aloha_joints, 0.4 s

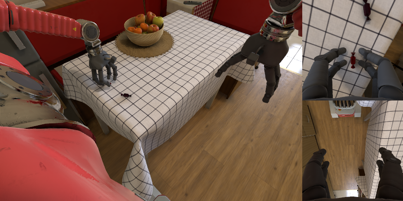R joints 83 -7 -62 66 66 -111 -24, 535 99 210, 0 0 -100, 0 100 0, 126, tips 18 -74 147, 18 74 147, -18 74 147, -18 -74 147. L joints 37 97 -62 98 -76 58 -165, 341 582 26, 5 -16 -99, -94 -33 1, 29, tips 18 22 146, 18 -24 146, -18 -23 146, -18 23 146. Torso joints 405. Camera 93 54 545, 45 45 -77, 70 -71 0
[0.644, 1.699, -1.075, 1.706, -1.333, 1.011, -2.875, 0.23, 0.018, 0.022, 0.146, 0.018, -0.024, 0.146, -0.018, -0.023, 0.146, -0.018, 0.023, 0.146, 1.446, -0.123, -1.079, 1.159, 1.158, -1.944, -0.419, 1.00, 0.018, -0.074, 0.147, 0.018, 0.074, 0.147, -0.018, 0.074, 0.147, -0.018, -0.074, 0.147, 0.405]

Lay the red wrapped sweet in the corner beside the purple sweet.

[0.638, 1.694, -1.082, 1.704, -1.337, 0.998, -2.876, 0.23, 0.018, 0.021, 0.147, 0.018, -0.022, 0.146, -0.018, -0.022, 0.146, -0.018, 0.022, 0.146, 1.446, -0.123, -1.079, 1.158, 1.158, -1.944, -0.420, 1.00, 0.018, -0.074, 0.147, 0.018, 0.074, 0.147, -0.018, 0.074, 0.147, -0.018, -0.074, 0.147, 0.405]
